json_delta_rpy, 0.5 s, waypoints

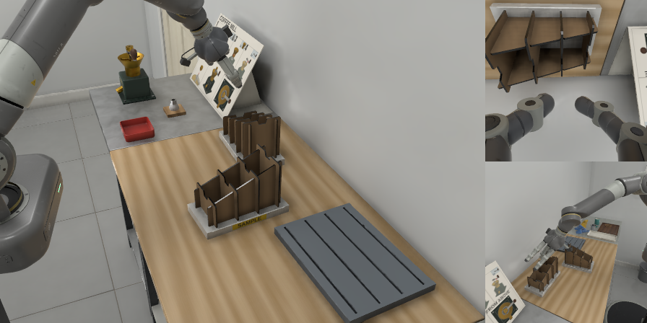R 604 561 251, 48 16 -86, -19 98 8, 24, tips 0 -27 176, 30 126 155, 0 21 178, -30 126 156. Camera 415 -767 825, 13 83 -55, 99 -16 -1

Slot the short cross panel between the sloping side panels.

{"arm": {"position": {"x": -12.9, "y": -0.3, "z": 10.2}, "rotation": {"roll": -10.7, "pitch": -1.1, "yaw": -2.7}, "thumb": {"thumb_x": 0.0, "thumb_y": 0.0, "thumb_z": 0.1}, "ring": {"ring_x": 0.0, "ring_y": -0.7, "ring_z": 0.7}}}
